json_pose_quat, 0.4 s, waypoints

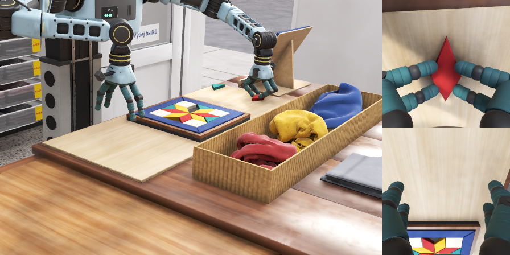R 396 -276 101, 0 0 -100, -100 -2 0, 112, tips 19 -66 131, 19 66 131, -19 66 131, -19 -66 131. L 475 387 10, 0 0 -100, 100 -4 0, 19, tips 19 17 109, 19 -18 110, -19 -17 110, -19 16 110. Base. Camera 1428 -1368 594, -55 77 -34, 80 60 5
{"right": {"position": [0.396, -0.276, 0.101], "rotation": [0.002, 0.715, -0.699, -0.001], "gripper": 0.112, "thumb": [0.019, -0.066, 0.131], "index": [0.019, 0.066, 0.131], "middle": [-0.019, 0.066, 0.131], "ring": [-0.019, -0.066, 0.131]}, "left": {"position": [0.475, 0.387, 0.010], "rotation": [0.000, 0.722, 0.692, 0.000], "gripper": 0.019, "thumb": [0.019, 0.017, 0.109], "index": [0.019, -0.018, 0.110], "middle": [-0.019, -0.017, 0.110], "ring": [-0.019, 0.016, 0.110]}, "base": [0.000, 0.000, 0.000]}

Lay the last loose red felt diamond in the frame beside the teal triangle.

{"right": {"rotation": [0.001, 0.715, -0.699, -0.001]}, "left": {"position": [0.474, 0.381, 0.032], "rotation": [0.000, 0.721, 0.693, 0.000], "gripper": 0.004, "thumb": [0.019, 0.013, 0.107], "index": [0.019, -0.011, 0.106], "middle": [-0.019, -0.011, 0.106], "ring": [-0.019, 0.011, 0.106]}}
